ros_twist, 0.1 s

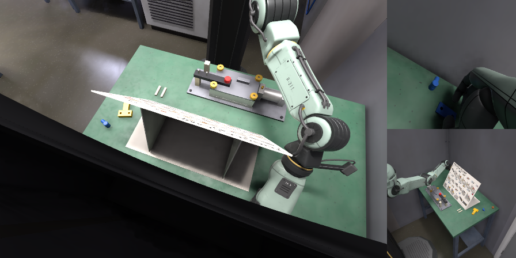R 828 321 833, 2 -2 -100, 98 -19 3, 19, tips 22 30 128, 23 83 130, 8 53 90, -14 48 79. Base. Camera 914 135 1405, -37 -14 -92, -33 94 -1

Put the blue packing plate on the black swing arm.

twist: {linear: {x: 0.001, y: 0.000, z: -0.010}, angular: {x: 0.00, y: 0.00, z: 0.00}}
gripper: {position: 0.019}
thumb: {thumb_x: 0.000, thumb_y: 0.000, thumb_z: 0.000}
index: {index_x: 0.000, index_y: 0.000, index_z: 0.000}
middle: {middle_x: 0.000, middle_y: 0.000, middle_z: 0.000}
ring: {ring_x: 0.000, ring_y: 0.000, ring_z: 0.000}
cmd_vel: {linear: {x: 0.000, y: 0.000}, angular: {z: 0.00}}
